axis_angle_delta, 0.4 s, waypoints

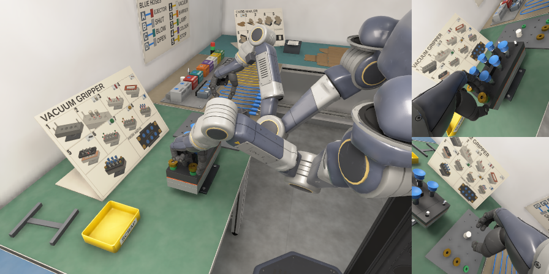R 491 -248 993, 0 0 -100, 98 21 0, 32, tips 15 23 124, 24 70 125, 7 70 126, -10 40 66, -21 39 60. L 453 92 938, 0 0 -100, -89 46 0, 35, tips 15 -22 124, 24 -72 125, 6 -72 125, -10 -40 66, -22 -39 59. Base. Camera 210 572 1411, 32 -75 -57, -92 -40 0

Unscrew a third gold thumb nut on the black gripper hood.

right position: -0.1 0.0 0.0; rotation: -0.92 -0.40 0.02 0.1; gripper: 3.2; thumb: -0.1 0.1 0.0; index: 0.0 0.0 0.0; middle: 0.0 0.0 0.0; ring: 0.0 0.0 0.0; little: 0.0 0.0 0.0
left position: -0.1 0.0 0.0; rotation: -0.41 0.55 0.73 0.4; gripper: 2.6; thumb: 0.0 -0.5 0.0; index: 0.0 0.5 0.0; middle: 0.0 0.5 0.0; ring: 0.0 0.0 0.0; little: 0.0 0.0 0.0
base: 0.0 0.0 0.0
